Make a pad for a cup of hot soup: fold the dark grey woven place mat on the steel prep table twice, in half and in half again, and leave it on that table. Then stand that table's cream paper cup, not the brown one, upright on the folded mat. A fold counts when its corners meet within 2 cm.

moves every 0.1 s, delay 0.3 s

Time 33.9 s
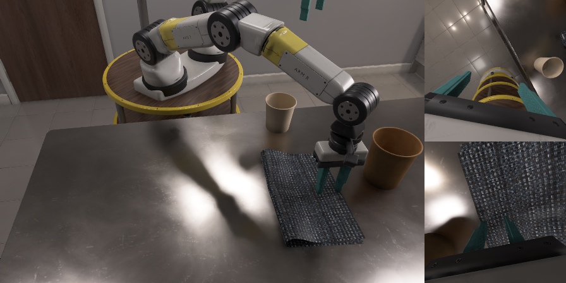C540 R572672400500600500400500491039e508583459 L576602527500600500440500420110e512527588

R498504502500500500490
R498504502
R498503501
R498503501500500500497
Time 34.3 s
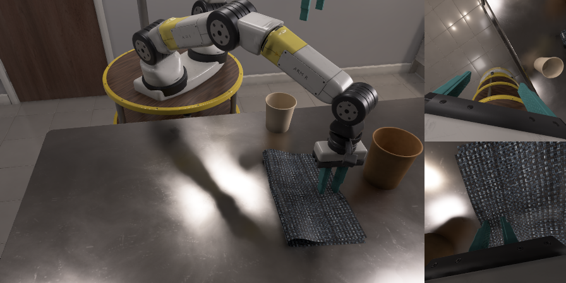C540 R571672400500600499400500491020e508583459 L576602527500600500440500420110e512527588

R497503502500500500490
hold
R498504501500500500490
R497504501
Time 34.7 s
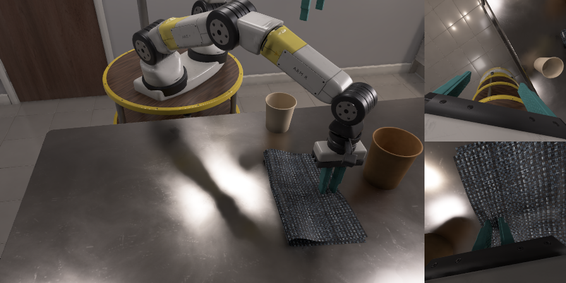C540 R571672400500600499400500491010e507583459 L576602527500600500440500420110e512527588

R497504502
hold
R497504501
hold
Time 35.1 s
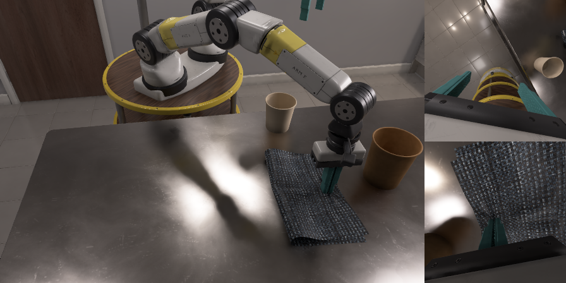C540 R571672400500600499400500491003e507582459 L576602527500600500440500420110e512527588

R496504501
hold
hold
R497504500
hold
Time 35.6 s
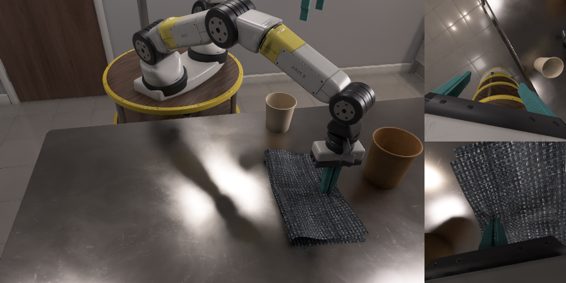C540 R570672400501600499400500491003e507582459 L576602527500600500440500420110e512527588

hold
R499499501500500500500
R497495500
R494489499
R491480498
R489473497
R487470495501501501500
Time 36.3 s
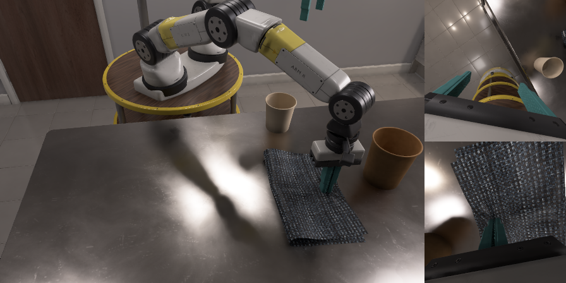C540 R569669400501600499400501491003e506580459 L576602527500600500440500420110e512527588

R486471493
R487477493
R489483495
R494491498
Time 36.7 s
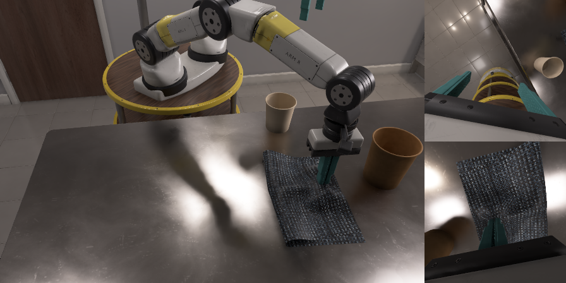C540 R563657397500600500400500492003e502576459 L576602527500600500440500420110e512527588

hold
hold
hold
hold
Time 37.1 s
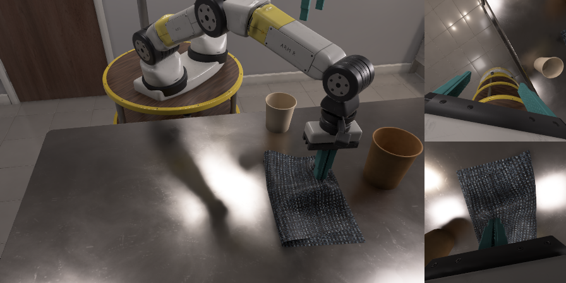C540 R562654396500600500400500492003e501574459 L576602527500600500440500420110e512527588

hold
R499500501
R503506502500501500500
R508513502500502500500
R512520501499503500500
R512523501499503500500
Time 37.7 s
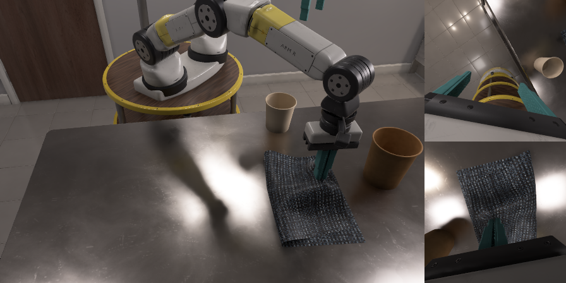C540 R562655396500600500400500493003e501575459 L576602527500600500440500420110e512527588

R510524502
R507523502500501499500
R504518502
R502512502
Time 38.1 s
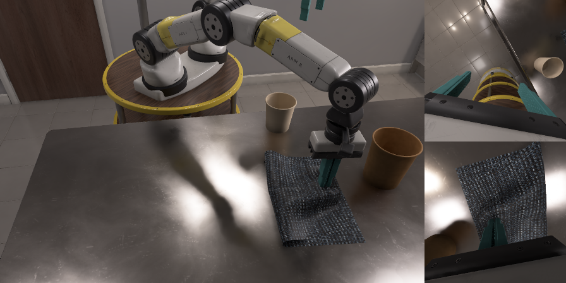C540 R567663396499600500400499496003e506582458 L576602527500600500440500420110e512527588

R501505501
R500501501
hold
hold
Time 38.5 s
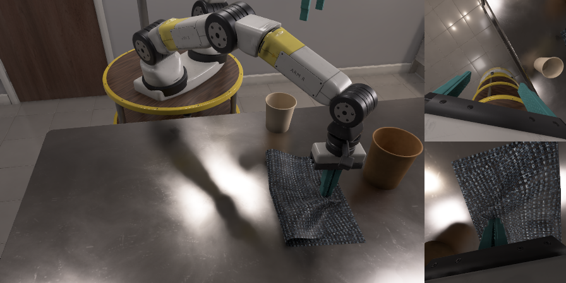C540 R569671396500600500400500497003e507585457 L576602527500600500440500420110e512527588

R499499501500500500540
R499499501500500500540
R499499501500500500540
R499499501500500500540
R499499501499500500523
hold
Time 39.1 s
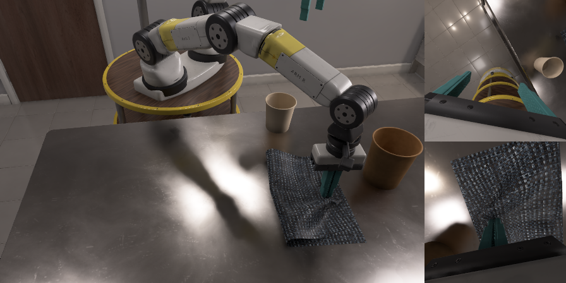C540 R569671396500600500400500497011e507585457 L576602527500600500440500420110e512527588

R499498501500500500500
R499494501
R499489501
R499484501
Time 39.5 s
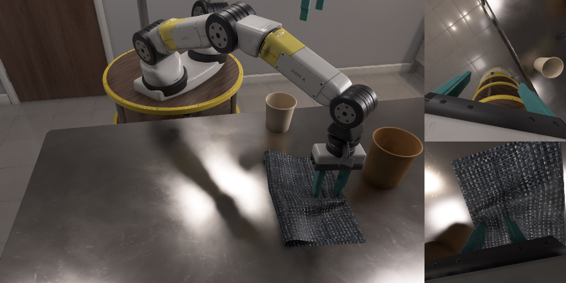C540 R569671396500600499400500497044e507585457 L576602527500600500440500420110e512527588

R499482501
R499483501
R499487502
R499493501
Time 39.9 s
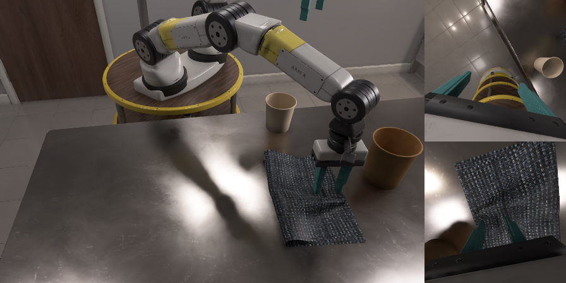C540 R569666396500600500400500497044e507583458 L576602527500600500440500420110e512527588

R499497501
hold
hold
R499504504495500500500
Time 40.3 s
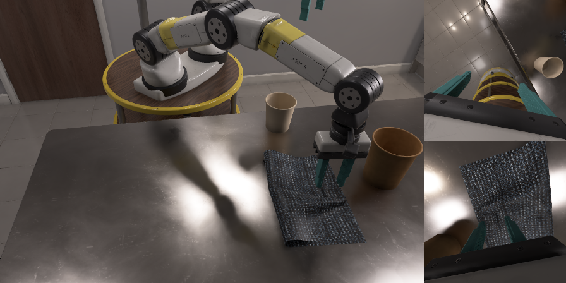C540 R569661396500600500400500497044e506582458 L576602527500600500440500420110e512527588

R499510508489501499503
R499513510485500499500
R498516508484500499500
R499515499488500499500
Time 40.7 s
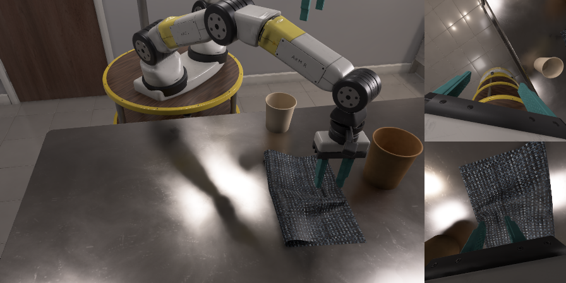C540 R569664398500600492400500497044e506576462 L576602527500600500440500420110e512527588

R499511490493500499500
R500506482
R500501478
R500499476
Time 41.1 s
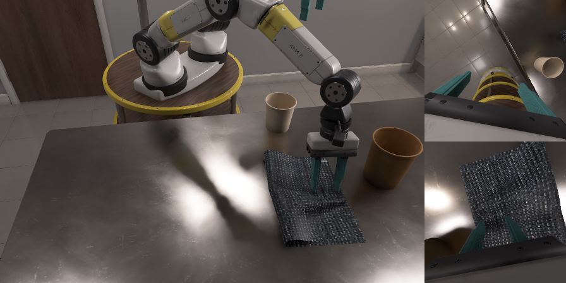C540 R569671396502597475400501497047e507569469 L576602527500600500440500420110e512527588

R501499477
R501499477
R501499477
R501499476
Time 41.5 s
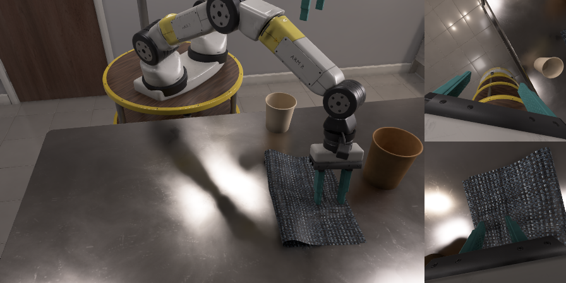C540 R570671386502597475400501497047e508577463 L576602527500600500440500420110e512527588

R502499477
R501496479
R500491484
R498483495
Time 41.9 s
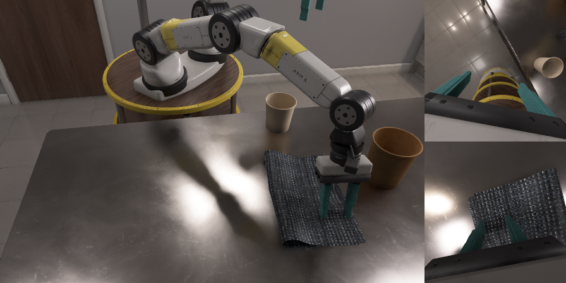C540 R570671376502597475400501497047e509589457 L576602527500600500440500420110e512527588

R499478507
R499478513
R498484513
R498491508
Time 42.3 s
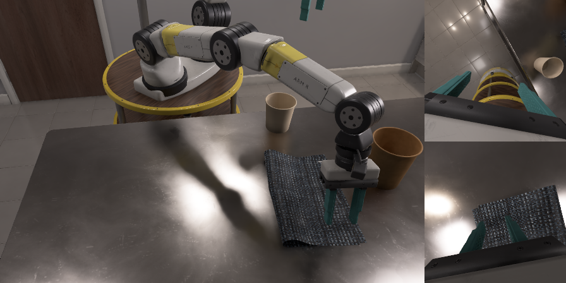C540 R571664373502597475400501497047e509592455 L576602527500600500440500420110e512527588

hold
hold
R504504498497499501500
R508508495495498501500
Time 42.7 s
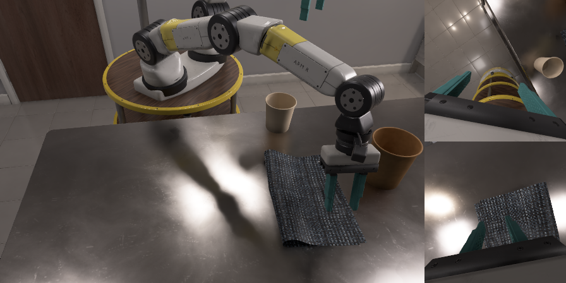C540 R570660376502597474400501497047e508586458 L576602527500600500440500420110e512527588

R510513495493497501500
R509515495493496502500
R506514497495497501500
R502511499
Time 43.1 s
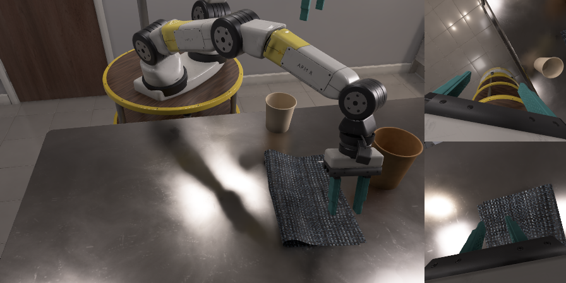C540 R574664374502595468400500494047e511589459 L576602527500600500440500420110e512527588

R500506500499500500500
hold
hold
hold
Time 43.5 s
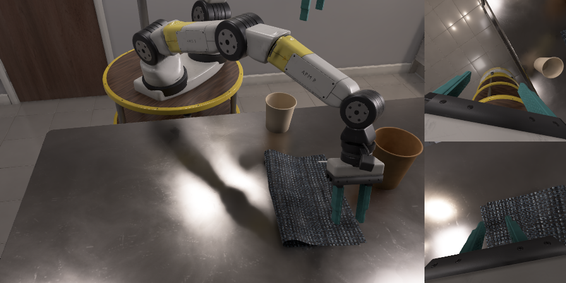C540 R576669373501593464400498492047e513592459 L576602527500600500440500420110e512527588

hold
hold
hold
R498499501
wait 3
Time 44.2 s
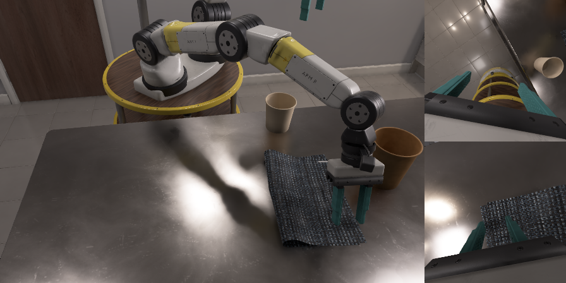C540 R576669373501593464400498492047e513592459 L576602527500600500440500420110e512527588

R499500502
R499501502
R499503502
R499504502
R499504501
R499504501
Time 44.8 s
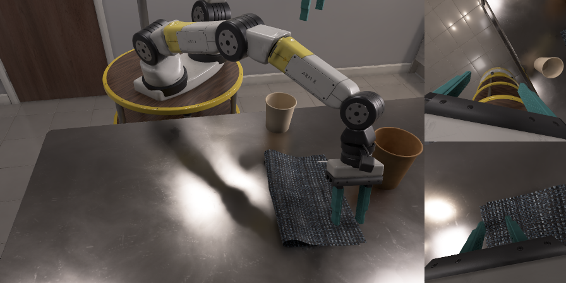C540 R576670373501593464400498492047e513592459 L576602527500600500440500420110e512527588

R499504501
R499499501
hold
hold
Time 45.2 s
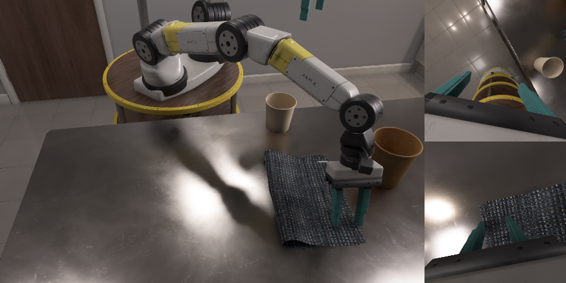C540 R576671373501593464400498492047e513592459 L576602527500600500440500420110e512527588

hold
hold
hold
R499500501500500500495
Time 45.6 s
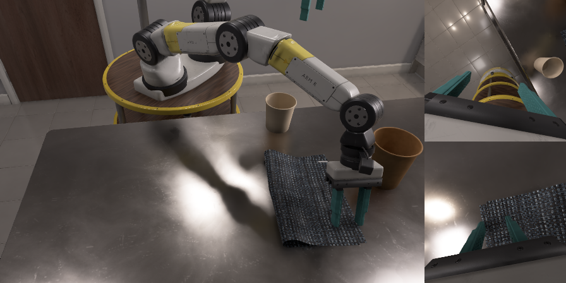C540 R576671373501593464400498492047e513592459 L576602527500600500440500420110e512527588

R499502501
R500504500500500500490
R501505500500500500490
R501506500
R501506501500500500497
R501505501501500499491
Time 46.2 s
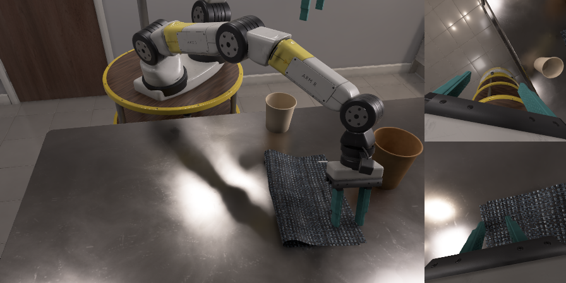C540 R576671373501593464400498492038e514594459 L576602527500600500440500420110e512527588

R502505502
hold
R502505502
hold
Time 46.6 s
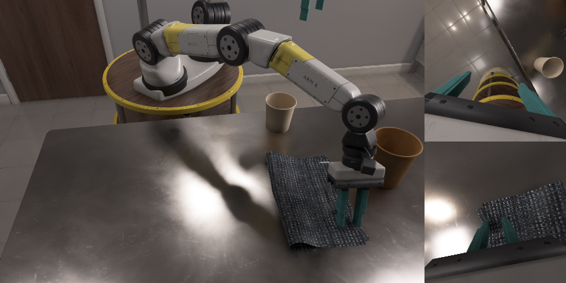C540 R577671372501593464400498492029e514595459 L576602527500600500440500420110e512527588

hold
R500505502500500500503
hold
hold
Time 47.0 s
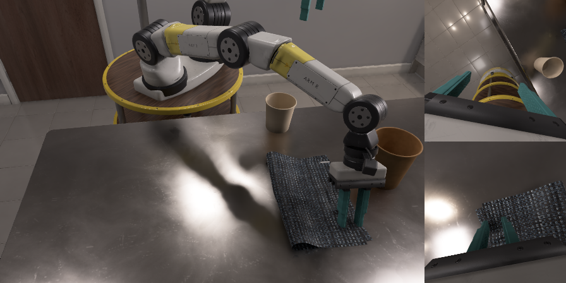C540 R577671372501593464400498492029e514596459 L576602527500600500440500420110e512527588

hold
R499505502500500499497
hold
R499505502501500500509
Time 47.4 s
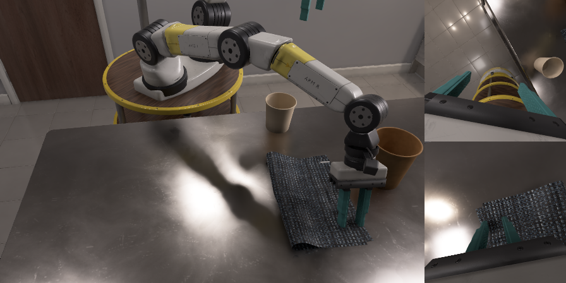C540 R578671372501593464400498492033e515597459 L576602527500600500440500420110e512527588

hold
hold
R498498501
R497497502500500499505
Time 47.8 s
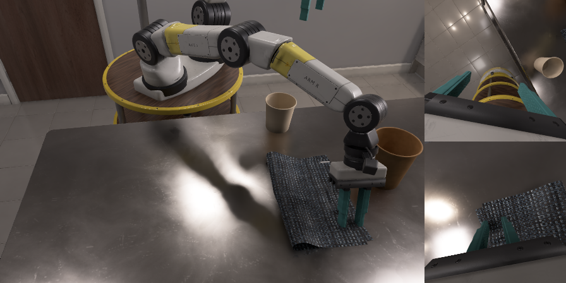C540 R578671372501593464400498492030e515597459 L576602527500600500440500420110e512527588

R495493501500500498500
R492491501500499498503
R491495501
R493500502500500499500
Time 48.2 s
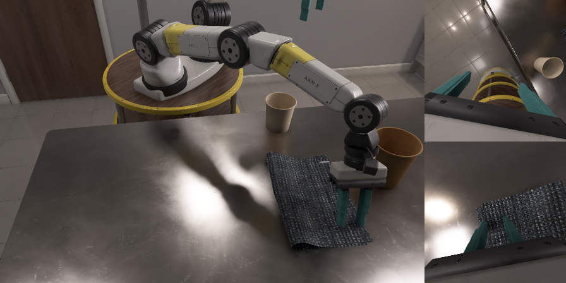C540 R577670373502593464400499492037e514594459 L576602527500600500440500420110e512527588

hold
R498499501
hold
hold
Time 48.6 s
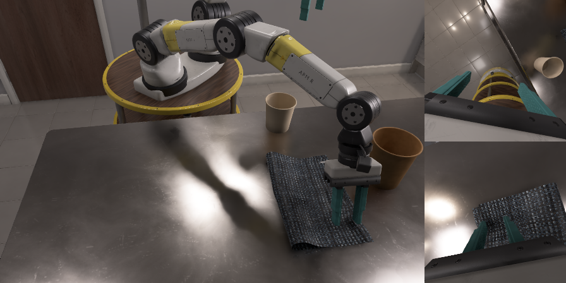C540 R574669373503593464400500491040e511589459 L576602527500600500440500420110e512527588

R499495501
R499490501
R497489502
R496491502
R496494501
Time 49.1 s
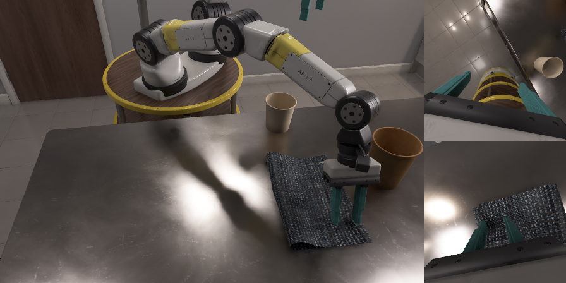C540 R574667372503593464400500491040e511588459 L576602527500600500440500420110e512527588

hold
hold
hold
R499502501
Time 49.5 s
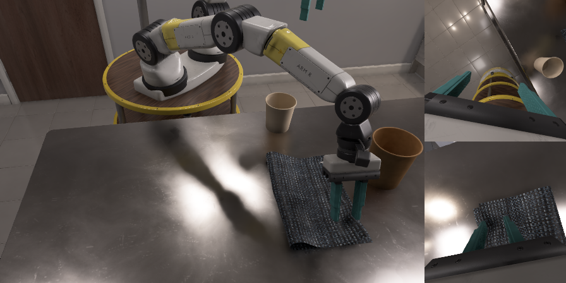C540 R573665373503593464400500491040e510586460 L576602527500600500440500420110e512527588

R499505501
R499508501
R499508501500501500500
R499508502
R499506502
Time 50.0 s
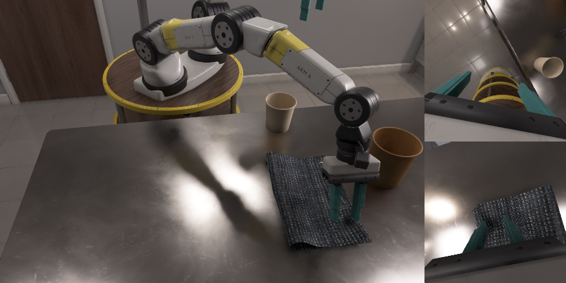C540 R573668373503593464400500491040e511587459 L576602527500600500440500420110e512527588

R499503501
hold
hold
R499499502500500500486
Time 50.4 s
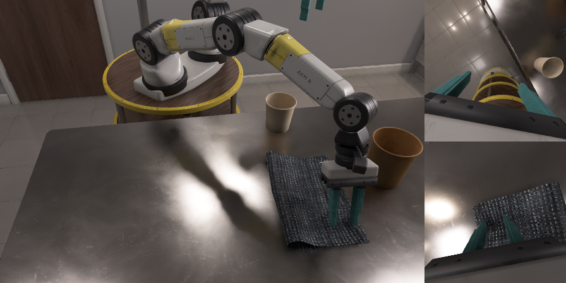C540 R573670373503593464400500492040e511588459 L576602527500600500440500420110e512527588

hold
hold
hold
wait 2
R499499501500500500474
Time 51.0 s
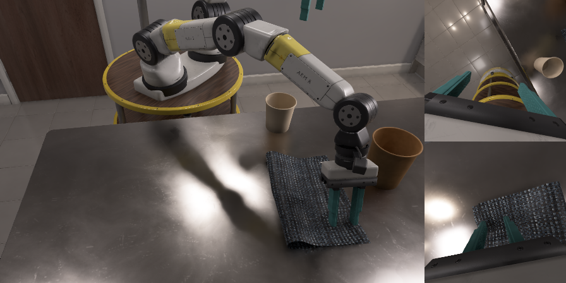C540 R573670373503593465400500492026e511588459 L576602527500600500440500420110e512527588

hold
hold
hold
hold
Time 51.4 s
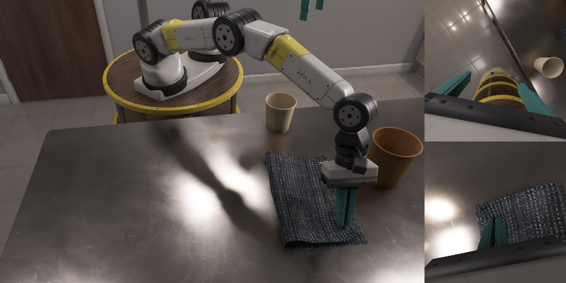C540 R573670373503593465400500492002e511588459 L576602527500600500440500420110e512527588

hold
R500495501
R500491501501500500500
R502487503502499500500
R504487503503499500500
R506490503503500500500
R506494503
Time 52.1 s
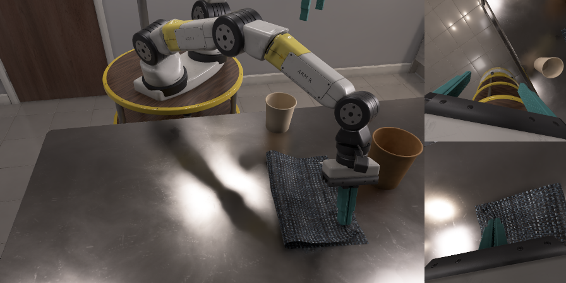C540 R574668373503594466400500492002e511589459 L576602527500600500440500420110e512527588

R504497503
hold
hold
hold
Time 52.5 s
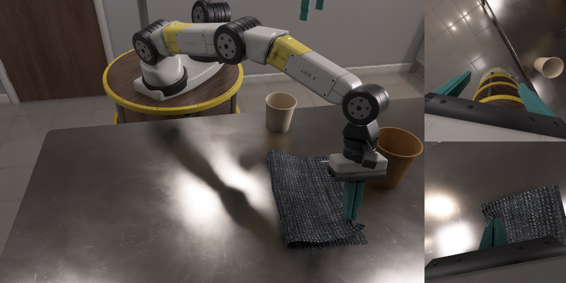C540 R577664374503595469400500492002e513594458 L576602527500600500440500420110e512527588

hold
R499502501
R499506501
R500510500501500500500
R500510500
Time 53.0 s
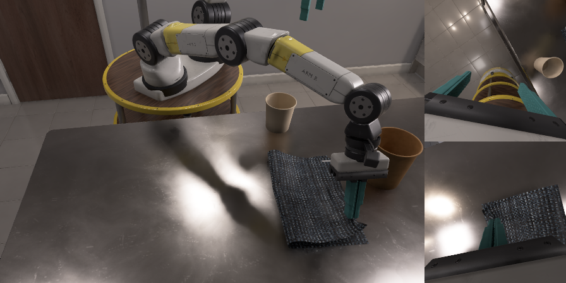C540 R577665374503595469400500492002e513594458 L576602527500600500440500420110e512527588

R500509501
R500506501499500500532
R499503501
hold
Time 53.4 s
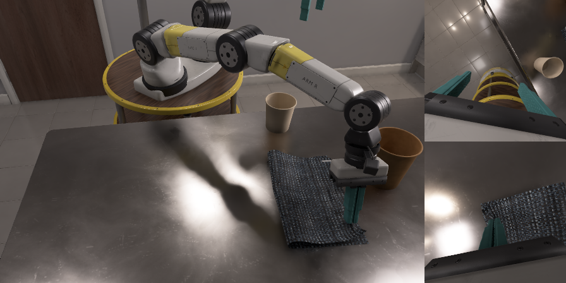C540 R578669373503595470400500492002e514598457 L576602527500600500440500420110e512527588

hold
hold
hold
hold
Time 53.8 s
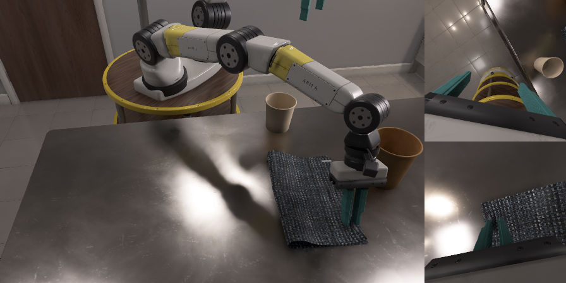C540 R578670373502595469400500492034e514599457 L576602527500600500440500420110e512527588

hold
R498489504
R498478506501499500500
R498474510501495501500
R497478514501490502500
R495481518502486502500
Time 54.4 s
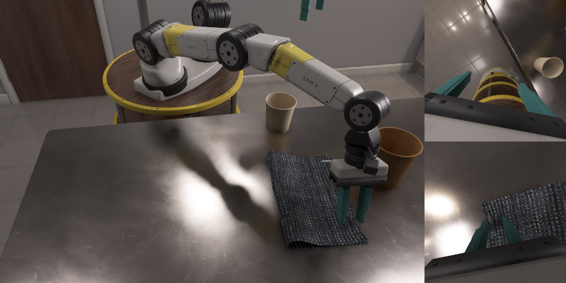C540 R578666374503595470400500491034e513596458 L576602527500600500440500420110e512527588

R494486520502484503500
R494489522502483503500
R493490523503482503504
R492491523503483503500
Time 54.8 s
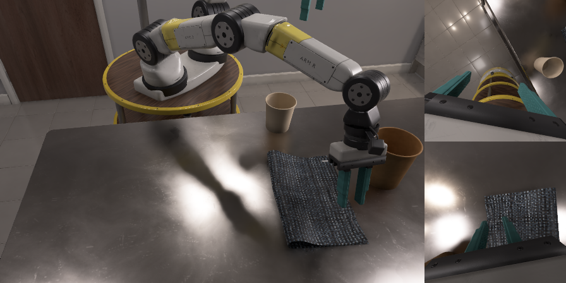C540 R576658382505596473405496469034e509582461 L576602527500600500440500420110e512527588

R492493523502483503507
R492494523502483503500
R491495523503483503503
R491496523503483503500
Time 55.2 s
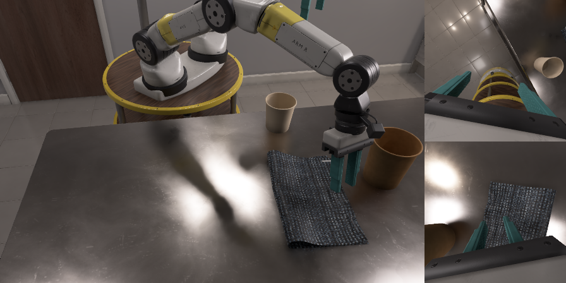C540 R573654392508597478417494445041e503571464 L576602527500600500440500420110e512527588

R491497523503483504504
R491498523503483504500
R491499523502483503503
R491500523502483503500
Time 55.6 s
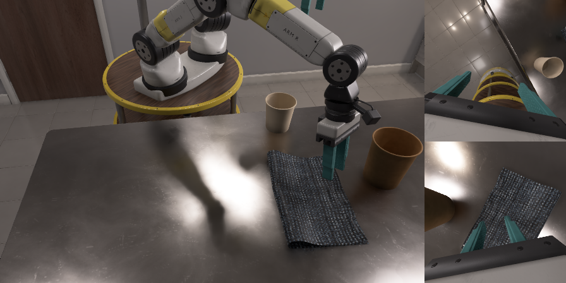C540 R570653400508598483432493427048e498563466 L576602527500600500440500420110e512527588

R491501523503483503503
R491503523503483503500
R490504522502483503500
R490507521502483503500
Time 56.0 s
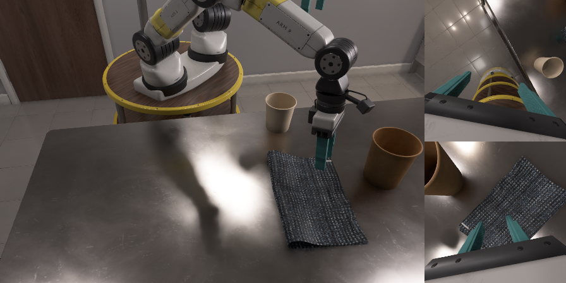C540 R566654411507599489457493410054e493558468 L576602527500600500440500420110e512527588

R491508521503483503500
R492511520503483504500
R493514518503483504500
R493517514503483503500
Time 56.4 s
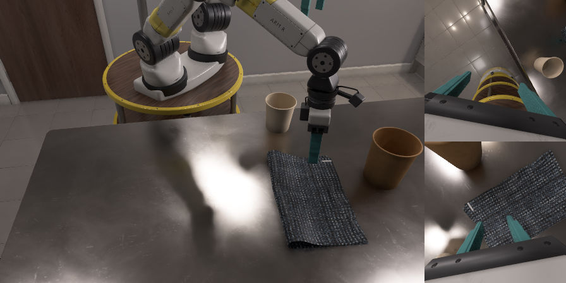C540 R562657420504600494482494402054e490555469 L576602527500600500440500420110e512527588

R494519511502484503500
R496518508501490502500
R498515504500496500500
R499509502500499500500
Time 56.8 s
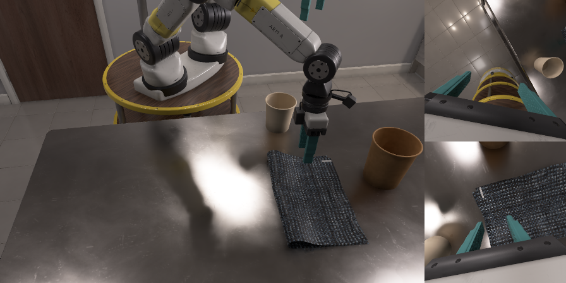C540 R559665426500600498507498400054e490557467 L576602527500600500440500420110e512527588

hold
hold
hold
hold
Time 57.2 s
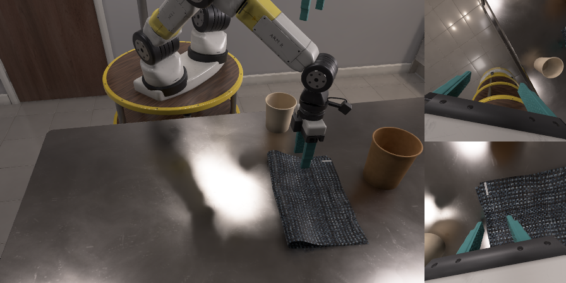C540 R559669426500600498509498400054e491558466 L576602527500600500440500420110e512527588

hold
hold
R500499500
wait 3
R499501501
R499503501
